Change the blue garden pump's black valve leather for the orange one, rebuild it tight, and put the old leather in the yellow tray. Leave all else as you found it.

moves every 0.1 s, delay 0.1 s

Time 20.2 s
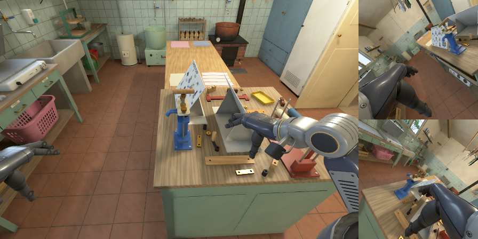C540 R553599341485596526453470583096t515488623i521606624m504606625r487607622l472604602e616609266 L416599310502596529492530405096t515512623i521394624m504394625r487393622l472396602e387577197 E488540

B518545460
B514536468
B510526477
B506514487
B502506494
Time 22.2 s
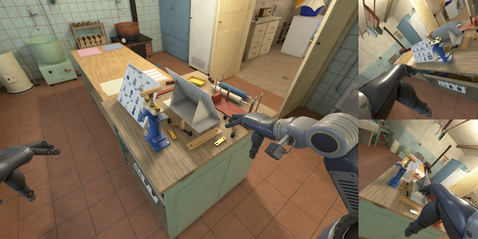C540 R552599341485596526453470583096t515488623i521606624m504606625r487607622l472604602e615609268 L415599310502596529492529405096t515512623i521394624m504394625r487393622l472396602e387577197 E488540

B505566419
L500500500 B505568418
B505569417
B506569416
B506569415
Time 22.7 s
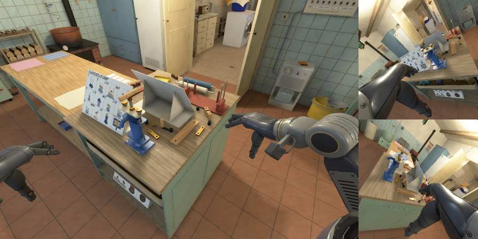C540 R552599341485595526453470583096t515488623i521606624m504606625r487607622l472604602e615609269 L416599311502596529492529405096t515512623i521394624m504394625r487393622l472396602e388577197 E488540

B505569416
B505568417
B505567419
B505566421
B504563423
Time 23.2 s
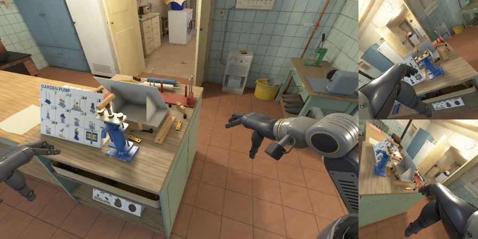C540 R552599341485595526453470583096t515488623i521606624m504606625r487607622l472604602e616609269 L416599311503596529492529405096t515512623i521394624m504394625r487393622l472396602e387577198 E488540

B504560426
B504558430
B504555434
B503551438
B502546443
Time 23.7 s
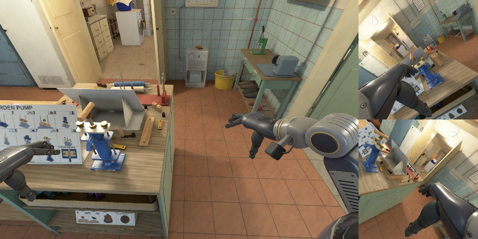C540 R553599341485596526453470583096t515488623i521606624m504606625r487607622l472604602e615609268 L416599311503596529492529405096t515512623i521394624m504394625r487393622l472396602e387577198 E488540

B502542448
B502538454
B501534460
B501528466
B501523472
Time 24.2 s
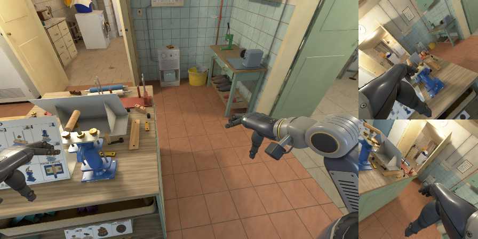C540 R553599341485596526453470583096t515488623i521606624m504606625r487607622l472604602e615609266 L416599310503596529492529405096t515512623i521394624m504394625r487393622l472396602e386577199 E488540

B500518478
B500512485
B500506492
B500504498
B501510500
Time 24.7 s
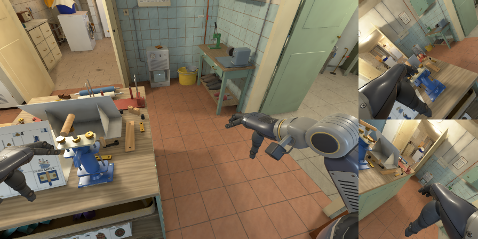C540 R553599341485596526453470583096t515488623i521606624m504606625r487607622l472604602e614609264 L416599310503596529492529405096t515512623i521394624m504394625r487393622l472396602e384577200 E488540

B502520500
B503532499
B503542499
B504551498
B505557498
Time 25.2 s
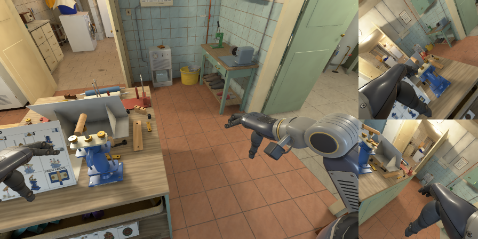C540 R552599341485596526453470583096t515488623i521606624m504606625r487607622l472604602e615608265 L415599310502596529492529405096t515512623i521394624m504394625r487393622l472396602e385577200 E488540

B506560498
B506561498
B505561498
B505559499
B505554499
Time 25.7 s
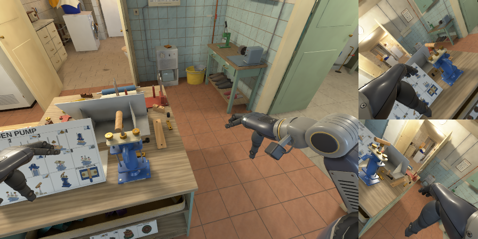C540 R552599341485596525453471583096t515488623i521606624m504606625r487607622l472604602e617609264 L416599310503596529492529405096t515512623i521394624m504394625r487393622l472396602e387577200 E488540

B504546499
B503538499
B502528499
B502516499
hold
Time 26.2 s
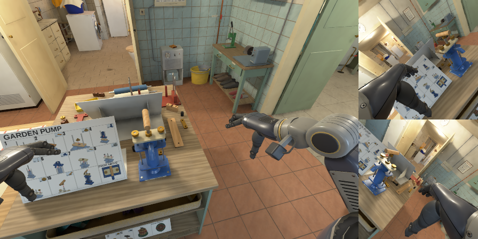C540 R553598341486596526453471583096t515488623i521606624m504606625r487607622l472604602e616609264 L416599310503596529492529405096t515512623i521394624m504394625r487393622l472396602e386577200 E488540

hold
hold
hold
hold
hold
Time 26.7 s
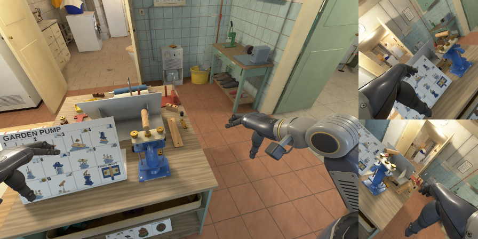C540 R552599341485596526453470583096t515488623i521606624m504606625r487607622l472604602e613609264 L415599310502596529492529405096t515512623i521394624m504394625r487393622l472396602e383577200 E488540

hold
hold
hold
E504501
E519504
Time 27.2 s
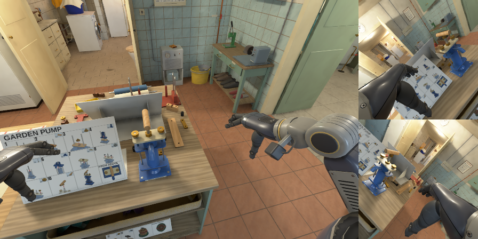C540 R552599341485596526453470583096t515488623i521606624m504606625r487607622l472604602e613609264 L416599310503596529492529405096t515512623i521394624m504394625r487393622l472396602e383577200 E488540

E539509
E550511
E541509
hold
hold
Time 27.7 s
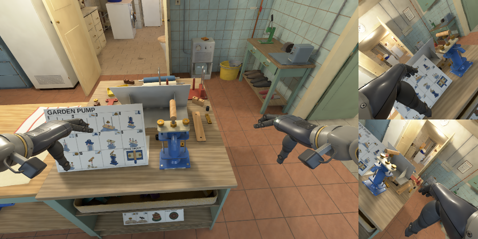C542 R573598330490596528469470590096t515488623i521606624m504606625r487607622l472604602e618608243 L432598326508596528474529408096t515512623i521394624m504394625r487393622l472396602e380576224 E499543

hold
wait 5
Ri501500500m501500500r500484501l500495502
Ri502500500r500456492l502471507
Rm502500500r502437465l506442492
Ri502500500r503451448l507441464
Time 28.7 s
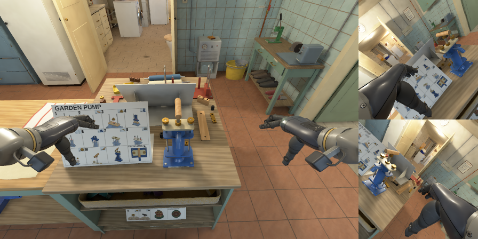C542 R575598329491596528471470591096t515488623i522605624m505606625r487588622l472596606e618608241 L434598328509596528473529408096t515512623i521394624m504394625r487393622l472396602e380576226 E500543

Rr502477456l505465455
Rr501496479l501492465
Rl500500488
Rr500500498l501500498
Rr500501496l501500497 Li499500500m500504500
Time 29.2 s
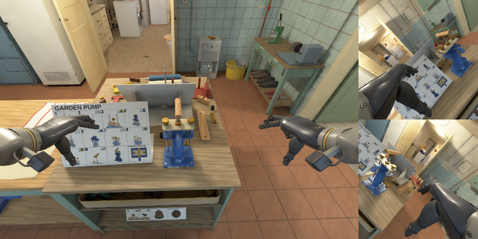C542 R575598329491596528471470591096t515488623i524605624m506606625r490539570l478539562e618608241 L434598328509596528473529408096t515512623i521394624m504394625r487393622l472396602e380576226 E500543

Rl500501497 Li498500500m500524497r500516501l500505502
Rr500500498 Li496500500m501551480r500543492l502529507
Li495500500m502556456r502563465l506558492
Lm502536456r503549448l507559464
Lm501513472r502524457l505535455
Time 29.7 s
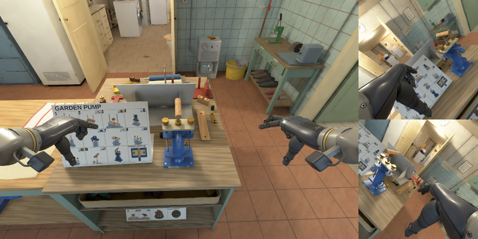C542 R575598329491596528471470591096t515488623i524605624m506606625r490540566l479539560e618608241 L434598328509596528473529408078t515512623i517394624m505443606r488437613l473426609e380576226 E500543

Lm501503491r501504479l502509465
Lm500501495l500499486
Rt500502500i500499500m500499500 Lt500499501i500499500r500500498
R493499503500496499500 L505500501501498497500r500500498l500500498
R485498508499492498500t500502501i500497501m500498500 L511501504501495493500t500498501i500502501r500499496
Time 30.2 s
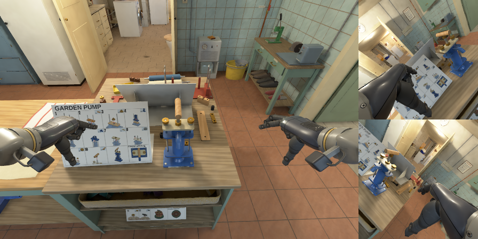C542 R574598329491596528471471591096t515489623i524605624m506606625r490540566l479539560e618608241 L435598328509595528473530408071t515512623i515396624m506457575r490460569l479461561e380576226 E500543

R477496513498488498500t500502501m500496500 L517503507501493489500t500495502i500505502m500500499
R471494517498485497500t500505501i500495501m500498500 L520504509502491487500t500499500i500501500
R468494518498483496500t500504501i500497500 L522504509502490486500t500495501i500504501
R468495517498483497500t500509502i500496501m500497501r500501499l500500499 L521503508502490485500t500484503i500516503m500500498r500500498l500499498
R468495516498483497500t500501500i500499500m500498500r500501500l501500500e498479539 L521503508503490485500t500496501i500504501m500500501r500501500l500499500
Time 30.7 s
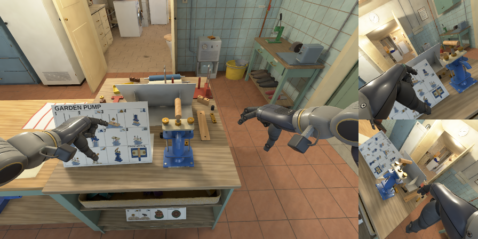C542 R562596336490597522449476583093t515494624i524599626m506603625r490540566l479539560e621600258 L444599332523591533492536407065t515508624i515399625m506456574r490460566l479461560e381585233 E500543

R467494517498483497500t500503500i500495500m500495500 L522503510503490485500t500490502i500510502m500500499r500500499l500500499
R468494519498483497500t500501499i500497499 L523503510502490485500t500507498i500492498m500500501r500500501l500500501e517535523
R468495520498483497500t500502500i500497500m500496500 L523504511502490486500t500502498i500498498e520535522
R468496521498483497500t500503500i500496500m500495500 L524505511502490486500i500496498m500500501e526537521
R468496521498483497500t500504500i500495500m500495500 L526504510502489485500t500498499i500501499e532540520
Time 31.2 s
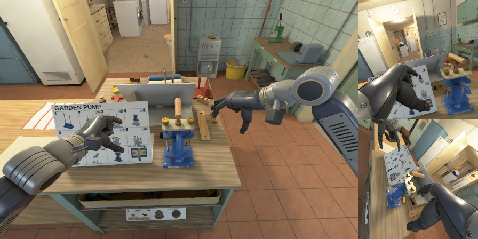C542 R542593347490599513422484560083t515498625i524595625m506597625r490541566l479539560e617589280 L458601339542579544523538410056t515502625i515405626m506457574r490460566l478461560e389604243 E500543

R469496519498483497500m500495500 L525504509503489485500t500495500i500504500l501500500e535537517
R470495517498483497500t500505500i500496500m500495500 L524504509503490486500t500494500e536533513
R469494517498484497500i500495500m500495500 L524503509502490486500t500494500i500505500
R467494519498484496500t500505500i500495500m500495500 L525503509502490485500t499495500i499504500
R467495520498483496500t500503500i500495500m500495500 L525504510503490485500t499495500i499504500
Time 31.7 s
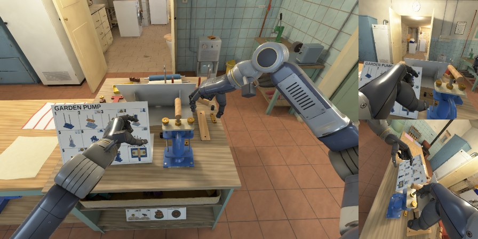C543 R525591358494600506406492533069t515505625i524587625m506589625r490541566l479539560e603579299 L472603345553564556549531419047t516495624i515410626m506456574r490460566l479461560e408623252 E500543

R467495520498483497500t500505500i500495500m500495500 L524504510503490486500t500495500i500504500
R469495517498484497500t500503500i500495500m500495500 L524504510502490486500t500495500i500504500
R473494514499486497500i500496500m500495500 L523505509502489485500t500496500i500504500e529509508
R479495510499489498500t500503500m500496500 L523505509502489485500t500496500i500504500
R485496507499492499500t500503500 L524504509503490486500t500497500i500504500
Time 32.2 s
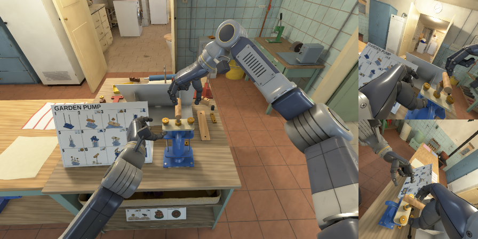C543 R508588368499600501400499504057t515509625i524580625m506582625r490541566l479539560e580568313 L485605352556546569571517432037t515489624i515416626m506456574r490460566l479461560e429634255 E500543

R492497504t500503500 L523504509503491486500t500497500i500505500
R498499501501499500500t500501500i500499500m500499500 L522503509502492487500t501494500i501507500
Rt500510499i500494500m500494499r500500498l500500498 L517502507502493490500t501480497i502520497m500500497r500500498l500500498
Rt500501500i501500500m501499500r500499500l499500500 L513502504501495493500t500499500i500502500m501500500r500500501l500501500
Rt500501500i500501500 L507501501501497496500t499503500m500500501r500500501
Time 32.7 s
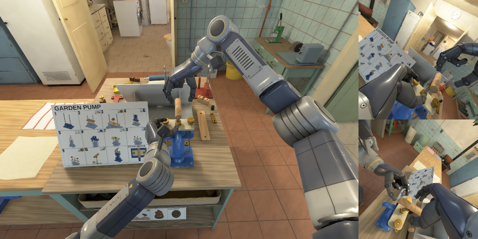C543 R505588369500600500400500498046t515516624i524577626m506577625r490540565l479539559e572565315 L496607357553531579583502444017t516476623i516431625m506456573r490460565l479461559e437633264 E500543

Rr500500501l500500501 Lm500500502r500500501l500500501
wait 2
Li500499500
hold
R500499498
hold
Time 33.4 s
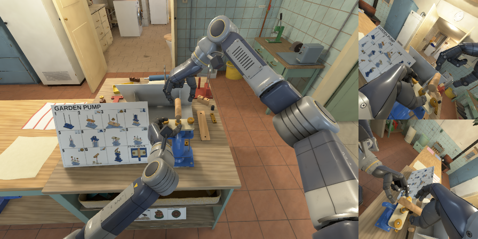C543 R505588369500600500400500498049t515515625i524579625m507579625r490540566l479539560e572565315 L497607358552529580584500445028t515483624i515423626m506457574r490460566l479461560e438633266 E500543

hold
R499506497 L504501505
R498513497e501504501 L508504512
R497517498500499500500 L510505516
R497516498 L510505516
R497514497 L509505514e502492518
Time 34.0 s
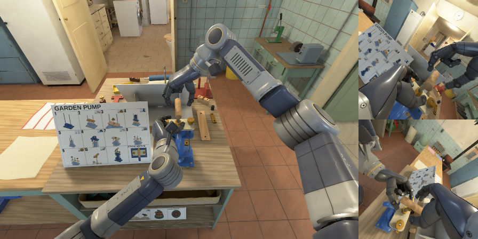C543 R504593369500600500400500497049t515515625i524579625m507579625r490540566l479539560e573567315 L501609363552530580584500445028t515483624i515423626m506457574r490460566l479461560e438631271 E500543

R498512497 L507504510
R499507497 L504502505
hold
hold
Rt500505500i500496500m500495500 L500499498t501496501i500505500
Rt500506500i500495500 Lt501495501
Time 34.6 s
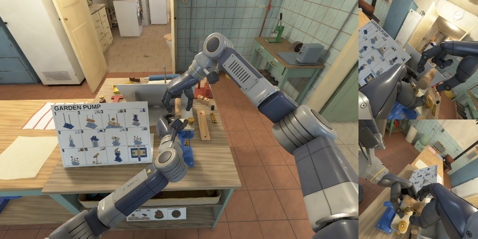C543 R504598368500600500400500497049t515515625i524579625m507579625r490540566l479539560e574571314 L503610368552529580584500445028t515483624i515423626m506457574r490460566l479461560e439629276 E500543

Ri500495500m500495500 Lt500495500i500506500
Rt500505500i500495500m500495500 Lt500495500i500506500
Rt500505500i500495500m500495500 Lt500495500i500506500
Rt500505500i500495500m500495500 Lt500496500i500506500
Rt500505500i500495500m500495500 Lt500495500i500506500
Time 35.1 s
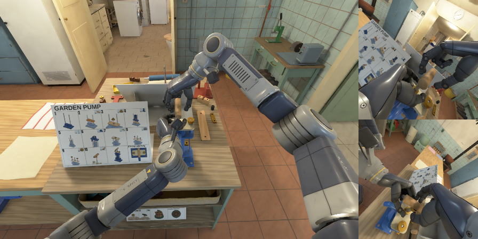C543 R504598368500600500400500497034t515522625i524572626m507571625r490540566l479539560e574571314 L503610368552529580584500445017t515476625i515431626m506457574r490460566l479461560e439629276 E500543

Rt500505500i500495500m500495500 Lt500495500i500506500
Rt500506500i500494500m500494500 Lt500495500i500507500
Rt500506500i500494500m500499500 Lt500495500i500501500
Rt500505500i500494500 Lt500495500i500500499
Rt500506498i500497499m499496498 Lt500495500
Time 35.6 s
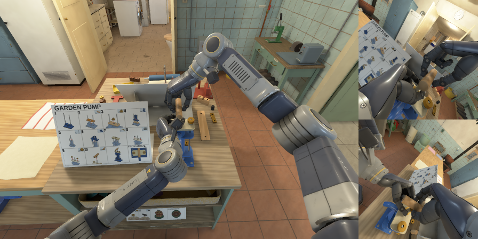C543 R504598368500600500400500497021t515529625i524564626m507565626r490540566l479539560e574571314 L503610368552529580584500445007t515469625i515438626m506457574r490460566l479461560e439629276 E500543

Rt501518494i499491497m499490497r500500497l500500498 Lt500495500
Rt503528488i498486494m499485494 Lt500495500
Rt504530487i497484494m499484493r500500497l501500497 Lt500495500
Rt504530487i497484494m499484493r500500497 Lt500494500
Rr500500497l501501498 Lt501489496i502511497m500500499r500500499l500500499
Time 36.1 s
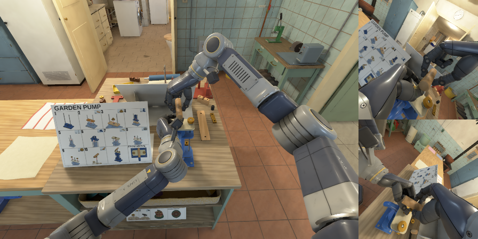C543 R504598368500600500400500497017t515532624i524563625m506564625r490540563l479539558e574571314 L503610367552529580584500445002t515463625i515436625m506456574r490460566l479461560e439629276 E500543

Rr500500497l501500498 Lt502479491i504522492m500500497r500500497l501500497
Rr500500497l500500498 Lt504471484i506531486
R500498499500500499500 Lm500500497r500500497
Rr500501497l500500498 Lt503471485m500500497r500500497l501500498
Lm500500497l500500498
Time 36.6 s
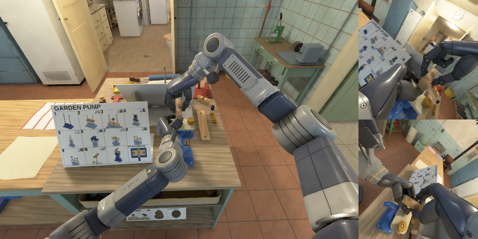C543 R504598368500600500400500497017t516532624i524563625m506563625r490540559l479540554e573571314 L503610368552530580584500445000t515461624i515438625m506456572r490460563l479461557e439629276 E500543

Rt502530487l500501498 Lt504471486m500500497r500500497l500500498
Lm500500497r500500497l500500498
Rr499501499
Lm500500497r500499497l500499498
R500497498i498483494l500501499
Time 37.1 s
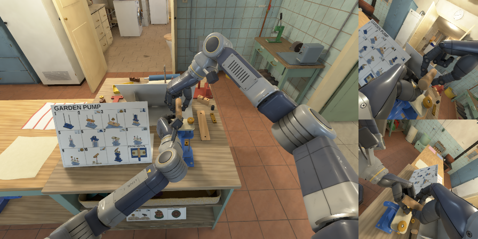C543 R504598368500600500400500497017t516532624i524563625m506563625r490541557l478541552e573571314 L503610368552529580584500445000t515461624i515438625m507456567r490460559l479461554e439629276 E500543

R500495498r500501499 Lm500500497l500499498
R500493498
R500492499 Lm500499498r499499499l500499499
R500491499 L499501498499499500500
R500490498
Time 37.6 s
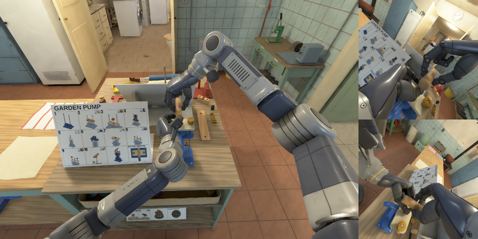C543 R504597368501600500400501497017t516532624i525563625m506564625r490542556l478542551e573570314 L503609367552529580584501445000t516461624i515439625m507456564r490459557l478459551e439629276 E500543

R500488498 Lr500498499l500499500
R500487498
R499488498
R499487498
R500491499
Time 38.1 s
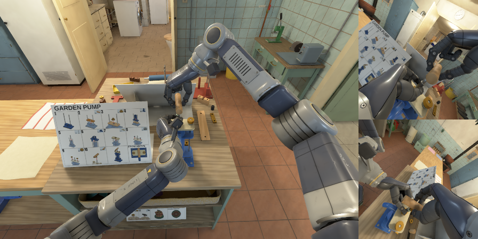C543 R503591368500600500400500497017t515532624i525563625m506564625r490542556l478542551e572567315 L503610368552530580584500446000t515461624i515439625m507455563r490457556l478458551e439629276 E500543

hold
R500499498
hold
Lt503478490i504522491
Lt501492498i501508498
Lt500501500i500499500
Lt500502500i500498500
Lt500503500i500497500
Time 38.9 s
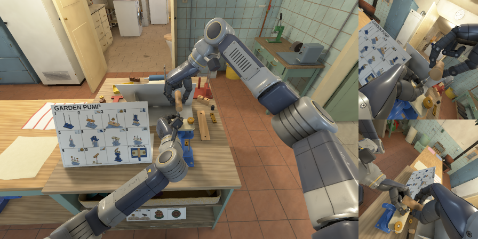C543 R503589368500600500400500497017t515532624i525563625m506564625r490542556l478542551e572566315 L503610367552530580584500446001t515462624i515437625m507455563r490457556l478458551e439629276 E500543

Lt500504500i500497500
L500499499t500516500i500487500m500502503r500502504l501502503
Lt500516500m500500506r500501503l500501503
Ri496483493r500501500 Li500493500m500500506r500502507l500501504
Li500501500m500500506r500500504l500501502
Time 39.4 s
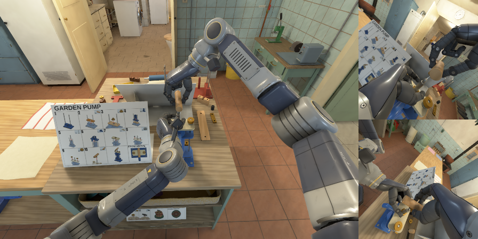C543 R503589368500600500400500497017t515532624i525563625m506564625r490542556l478542551e572566315 L503610367552530580584500446019t515475624i515426625m507456566r490458559l478459553e439629276 E500543

R502499498 L499499497i500502500m500501505r500501503l501502504
R513500496 L494495489m500501504r500500502l501501504
R527501492e522504495 L488492481500501500500r500500502
R539500486500501500500e535507489 L485491477500502502500m500500502r500500502
R547499482500502500500e539509486 L483492478500504505500r500500502l500500501
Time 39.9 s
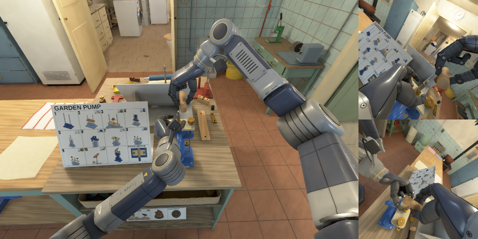C543 R509590367501600500400501497017t515532624i523563625m506563625r490543556l478542551e577567314 L501609363552530580584500445024t515480624i515426625m507457573r490459564l479461559e439630272 E500543

R550501481500502499500e539511482 L482494483499507509500
R550503481e536512480 L481495488498509512500r500501501
R546511483e532515479 L481495490498510514500e485501486
R542521485500501499500e528519478 L481494490498510514500
R535531485e524524477 L482494490498510514500
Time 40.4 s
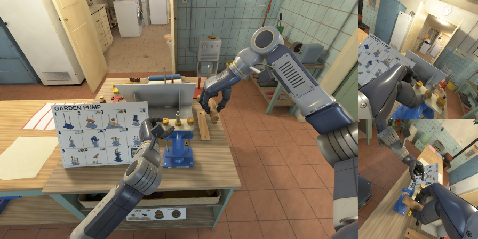C543 R535592358501600501400501500017t515532624i523563625m506563625r490543556l478542551e598574304 L491606355556542572574513434024t515481624i515426625m507457575r490460566l478461559e432634260 E500543

R530538484e520527476 L482494491498511514500
R527542484e516527476 L482494491498511514500
R524543486 L482494491498510514500
R524545486 L483495491498510514500
R525545485 L484495492498511514500
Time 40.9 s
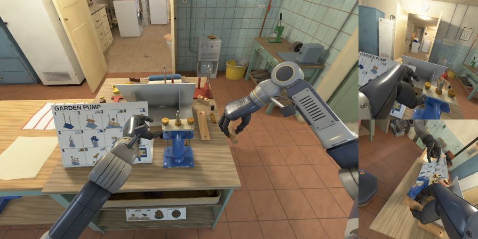C543 R552613351502600501400502501017t515532624i523563625m506563625r490543556l478542551e609589290 L482603350555559559555527421024t515481624i515426625m507457575r490460566l478461559e420630258 E500543

R524545487e506523475 L484496492498511514500
R522546490e503520479 L483496491498510514500
R516547493e498519484 L483495490498510514500
R510548496e494519488 L483493489498510513500
R504549498e491518493 L484494489498510513500
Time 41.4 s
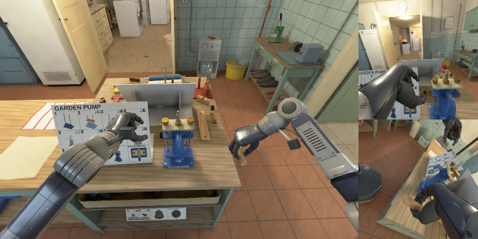C543 R564639345502600501400502501017t515532624i523563625m506563625r490543556l478542551e611602277 L472602345548575546530535411024t515481624i515426625m507457575r490460566l478461559e404618259 E500543

R500549499e490516496 L484495490497511514500
R499544499 L484495491497511514500
R499537499 L484494491498510514500
R499528498 L485495490498510514500e479471494
R499520498 L485497489498511513500e483471492
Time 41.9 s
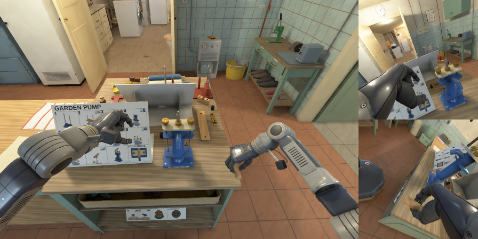C543 R565664345502600500400502501017t515532624i523563625m506563625r490543556l478542551e606611274 L463600340534588534502535406024t515481624i515426625m507457575r490460566l478461559e390603257 E500543

R498516498 L485497490498510512500e486475492
R498514498 L487496493499508511500e490479495
R499508498t503529488i498483494 L491497495499506509500
L495498496499505506500
L498499497
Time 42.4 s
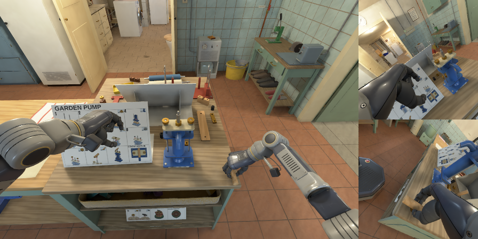C542 R565673345502600501400502501017t515532624i523563625m506563625r490543556l478542551e604613273 L456598336519594527480530407024t515481624i515426625m507457575r490460566l478461559e383590253 E500543

hold
hold
Rt501522492i499487496m500488495
Rt500508498i500495499m500496499
Rt500499500i500501500m500501500
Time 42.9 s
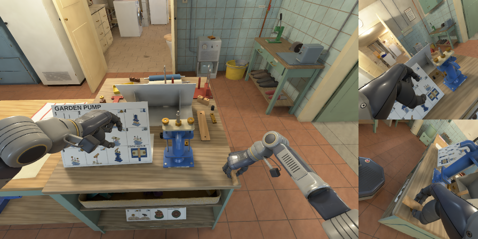C543 R565673345502600501400502501017t515531624i523563625m506563625r490543556l478542551e604613273 L455598335518595526477529407024t515481624i515426625m507457575r490460566l478461559e383589253 E500543

Rt500498500i499503500m500502500
Rt500498500i499504500m500503500
Rt500497500i500504500m500504500
Rt500488500i500511500m500511500r500498503l501498502
Rt500488500i501510500m500511500r500497504l501497503
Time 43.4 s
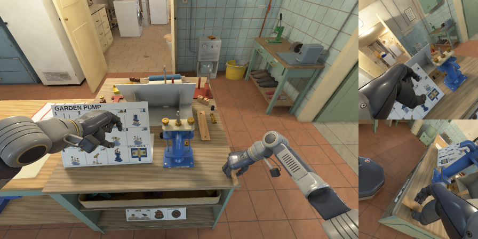C543 R565673345502600501400502501026t515527625i523568626m506568626r490543556l478542551e604613273 L455598335518595526477529407024t515481624i515426625m507457575r490460566l478461559e383589253 E500543

Rr500499505l500498505
Rr500499503
Rl500500502
Rr500500502l501500502
R500498499r500500502
R500489499
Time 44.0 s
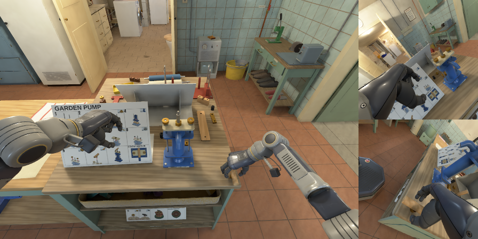C543 R565673345502600501400502501047t515516625i524577626m506578626r490540562l479539557e604613273 L455598335518595526477529407024t515481624i515426625m507457575r490460566l478461559e383589253 E500543

R500479499r500500502l500500502
R499472500r500500502
R497467502r500500502
R496460503r500500502e509485510
R494454504e510481511
